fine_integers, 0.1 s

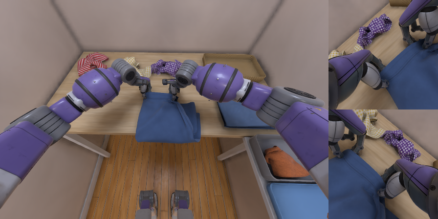R 552 -47 818, -21 4 -98, 97 13 -20, 13, tips 15 32 125, 24 60 126, 7 60 126, -10 40 66. L 565 97 817, -18 -3 -98, -93 32 17, 15, tips 15 -31 125, 24 -61 126, 6 -62 125, -10 -40 66. Base. Head 0 57. Camera 151 0 1313, 54 0 -84, 0 -100 0
55207,-4693,81759,-19475,-22175,1555,1300,1497,3185,12484,2423,5995,12615,652,5974,12559,-1000,4026,6591,56537,9684,81723,17333,-24138,-1282,1519,1495,-3131,12469,2389,-6147,12594,596,-6153,12526,-1007,-4001,6563,0,0,0,-8,9988

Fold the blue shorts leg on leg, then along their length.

55116,-4726,81555,-19459,-22149,1624,0,1702,5406,11723,2166,4845,12159,552,4872,12101,-1000,4026,6291,56418,9801,81525,17318,-24093,-1365,764,1545,-3637,12367,2339,-5686,12485,596,-5781,12474,-1006,-3996,6542,1,2,0,-8,9985
